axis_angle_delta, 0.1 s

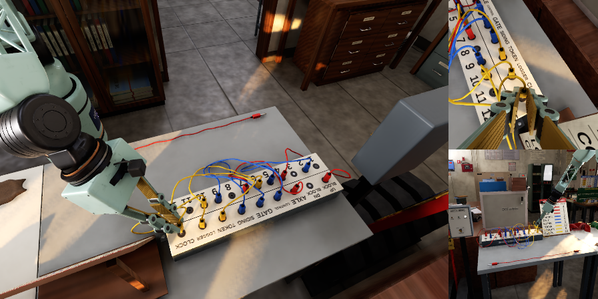R 352 -754 129, 42 -27 -87, -54 -84 0, 13. Base. Camera 365 -995 700, 26 56 -79, 93 -37 5

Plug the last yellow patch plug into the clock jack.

position: -0.1 0.1 -1.4; rotation: -0.34 0.87 -0.35 0.1; gripper: 0.0
base: 0.0 0.0 0.0
